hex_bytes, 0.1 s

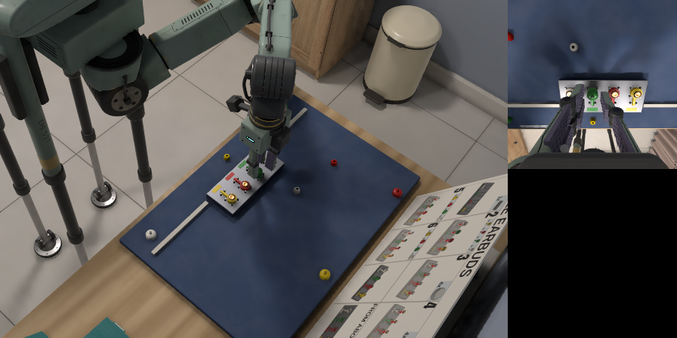R 85 939 665, 0 100 0, -64 0 -77, 26. Base. Camera 1006, 6 82 57, 100 -8 0

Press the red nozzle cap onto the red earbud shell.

8377DC7BC800800800C85800800800
